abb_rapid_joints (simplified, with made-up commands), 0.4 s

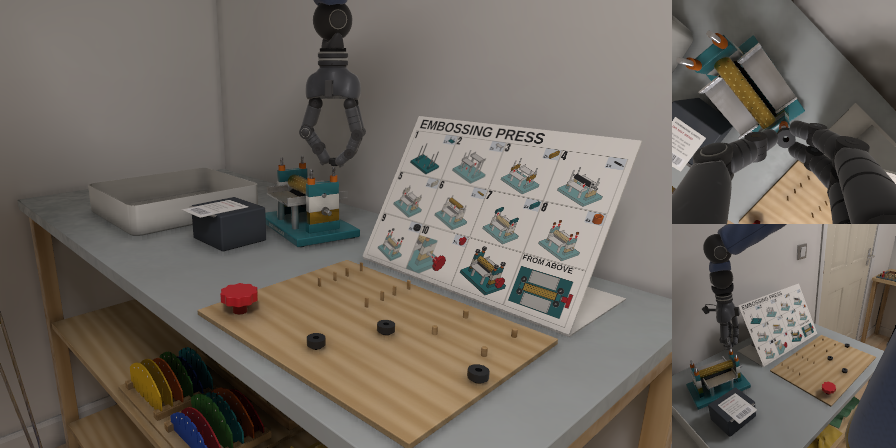R joints 94 18 -120 87 -61 4 -152, 810 -52 181, 0 -1 -100, 67 -75 1, 13, tips 0 -19 176, 15 16 178, -15 17 178. Torso joints 924. Base. Camera 107 -975 389, 58 76 -29, 79 -61 0
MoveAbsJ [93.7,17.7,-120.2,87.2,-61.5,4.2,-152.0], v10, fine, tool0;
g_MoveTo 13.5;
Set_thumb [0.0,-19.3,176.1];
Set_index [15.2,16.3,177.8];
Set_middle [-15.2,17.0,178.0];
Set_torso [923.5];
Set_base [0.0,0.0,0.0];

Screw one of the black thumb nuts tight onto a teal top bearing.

MoveAbsJ [93.2,16.9,-120.5,86.7,-61.6,3.4,-151.6], v30, fine, tool0;
g_MoveTo 0.1;
Set_thumb [0.0,-12.9,173.7];
Set_index [15.2,11.7,176.1];
Set_middle [-15.2,12.2,176.3];
